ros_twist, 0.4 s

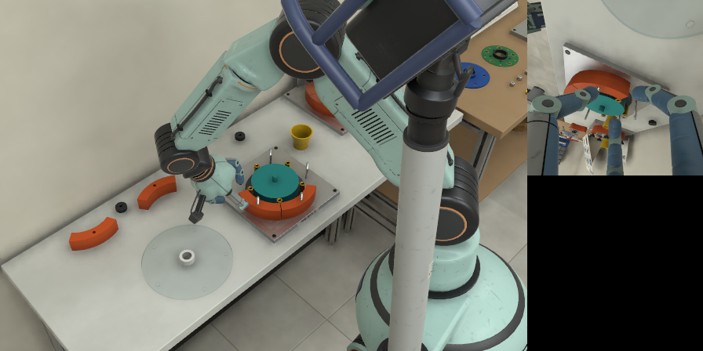R 388 69 932, -9 -50 -86, 97 -25 5, 49, tips 0 -32 147, 28 16 147, -28 16 147. Base. Camera -211 755 1932, 42 -55 -72, -79 -61 1

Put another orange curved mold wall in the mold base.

twist: {linear: {x: 0.114, y: 0.147, z: -0.009}, angular: {x: 0.18, y: -0.01, z: 0.62}}
gripper: {position: 0.049}
thumb: {thumb_x: 0.000, thumb_y: 0.000, thumb_z: 0.000}
index: {index_x: 0.000, index_y: 0.000, index_z: 0.000}
middle: {middle_x: 0.000, middle_y: 0.000, middle_z: 0.000}
cmd_vel: {linear: {x: 0.000, y: 0.000}, angular: {z: 0.000}}
